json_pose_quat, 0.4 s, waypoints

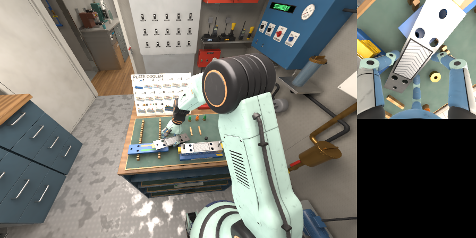R 441 215 49, -11 24 -96, 92 38 -1, 70, tips 0 -47 147, 34 22 147, -35 21 147. Base. Head -5 49. Camera 46 204 680, 66 -5 -75, -8 -100 0
{"arm": {"position": [0.441, 0.215, 0.049], "rotation": [0.113, -0.552, -0.823, -0.073], "gripper": 0.070, "thumb": [0.000, -0.047, 0.147], "index": [0.034, 0.022, 0.147], "middle": [-0.035, 0.021, 0.147]}, "base": [0.000, 0.000, 0.000], "head": [-0.080, 0.849]}

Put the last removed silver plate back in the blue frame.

{"arm": {"position": [0.441, 0.215, 0.058], "gripper": 0.055, "thumb": [0.000, -0.032, 0.145], "index": [0.029, 0.012, 0.146], "middle": [-0.030, 0.012, 0.145]}}
